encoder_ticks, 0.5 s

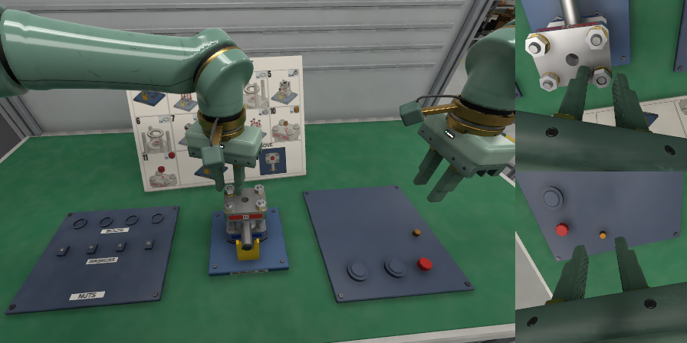R joints 126 59 -105 110 -113 111 -81, 469 -295 142, 0 0 -100, 100 8 0, 30. L joints 123 18 -108 94 -97 94 -153, 496 51 118, -1 0 -100, 26 96 0, 26. Torso joints 257. Base. Camera 184 0 431, 75 0 -67, 0 -100 0
3477,2722,851,3302,766,3316,1121,30,3450,2249,821,3115,939,3120,307,26,257,0,0,2048

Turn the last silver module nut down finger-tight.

3477,2722,850,3302,766,3316,1121,30,3441,2253,832,3117,927,3130,642,26,257,0,0,2048
